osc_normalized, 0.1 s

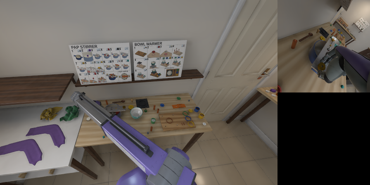R 733 209 111, 0 0 -100, -26 -96 0, 24, tips 15 27 122, 24 66 123, 6 65 122, -8 28 65, -17 31 57. Base. Camera 31 137 892, 66 -31 -69, -43 -90 0

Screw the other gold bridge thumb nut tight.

[0.000, 0.000, 0.000, 0.000, 0.000, 0.000, 0.39, 0.000, 0.000, 0.000, 0.000, -0.010, 0.001, 0.000, 0.000, 0.000, 0.000, 0.000, 0.000, 0.000, 0.000, 0.000, 0.000, 0.000, 0.000]
